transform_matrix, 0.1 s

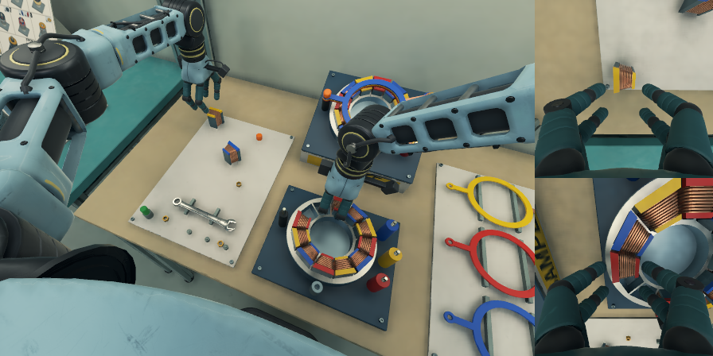R 423 -10 948, 1 1 -100, -100 1 -1, 42, tips 19 -29 131, 19 30 131, -19 29 131, -19 -29 131. L 592 411 971, 0 0 -100, -100 1 0, 44, tips 18 30 131, 19 -30 131, -19 -29 131, -19 29 131. Base. Camera 120 29 1446, 51 21 -83, 38 -93 0
right matrix: -0.006 -1.000 0.007 0.423 -1.000 0.006 0.013 -0.010 -0.013 -0.007 -1.000 0.948; gripper: 0.042; thumb: 0.019 -0.029 0.131; index: 0.019 0.030 0.131; middle: -0.019 0.029 0.131; ring: -0.019 -0.029 0.131
left matrix: -0.008 -1.000 -0.001 0.592 -1.000 0.008 -0.004 0.411 0.004 0.001 -1.000 0.971; gripper: 0.044; thumb: 0.018 0.030 0.131; index: 0.019 -0.030 0.131; middle: -0.019 -0.029 0.131; ring: -0.019 0.029 0.131
base: 0.000 0.000 0.000

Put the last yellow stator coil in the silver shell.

right matrix: -0.006 -1.000 0.006 0.423 -1.000 0.006 0.013 -0.013 -0.013 -0.006 -1.000 0.981; thumb: 0.019 -0.030 0.131; middle: -0.019 0.028 0.131
left matrix: -0.017 -1.000 -0.001 0.591 -1.000 0.017 -0.005 0.411 0.005 0.001 -1.000 0.951; index: 0.019 -0.031 0.131; middle: -0.019 -0.030 0.131
